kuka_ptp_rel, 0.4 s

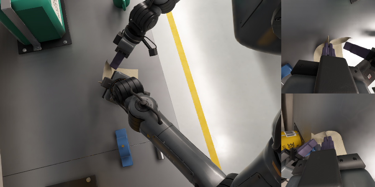R joints -21 13 -26 94 -14 -26 62, 321 -40 66, 48 49 -73, -18 -76 -62, 2. L joints -5 26 -48 97 -9 -42 44, 337 42 75, 38 -37 -85, -39 -90 21, 2. Torso joints 735. Base. Camera 228 302 875, -1 -28 -96, -100 -4 2

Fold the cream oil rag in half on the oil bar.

R: PTP_REL {A1 -2.62, A2 0.99, A3 -0.97, A4 -0.14, A5 2.47, A6 6.56, A7 -3.69}
R: GRIP(5.4)
L: PTP_REL {A1 -3.31, A2 1.83, A3 -6.20, A4 1.14, A5 17.14, A6 5.69, A7 -9.73}
L: GRIP(0.3)
